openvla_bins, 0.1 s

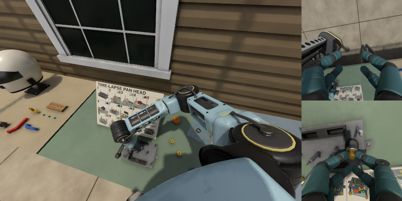R -107 246 611, 6 57 82, -92 -29 27, 9, tips 19 -12 131, 19 13 131, -19 8 130, -19 -8 130. L -500 319 122, 0 67 75, -91 -32 28, 40, tips 19 28 131, 19 -28 131, -19 -28 131, -19 27 131. Base. Head -30 48. Camera 676, 0 -67 -74

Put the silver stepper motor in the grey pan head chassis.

127 130 128 128 128 128 0 128 128 128 128 128 128 128 128 128 128 128 128 128 128 128 128 128 128 92 128 128 128 128 128 128 128 128 128 128 128 128 128 128 128 128 128
